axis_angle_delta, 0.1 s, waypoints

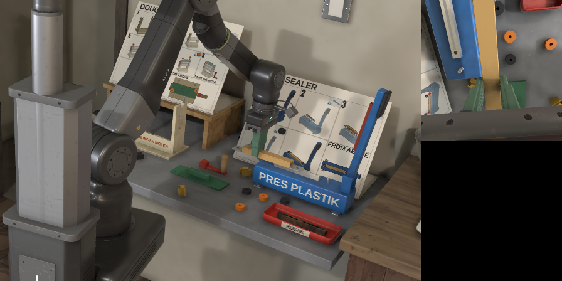R 517 -266 120, -1 0 -100, -97 23 1, 23. Base. Camera -1113 -568 866, 88 24 -40, 30 -95 10

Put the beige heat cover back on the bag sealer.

position: 3.7 -8.5 -1.2; rotation: -0.40 -0.91 -0.03 0.6; gripper: 1.1
base: 0.0 0.0 0.0
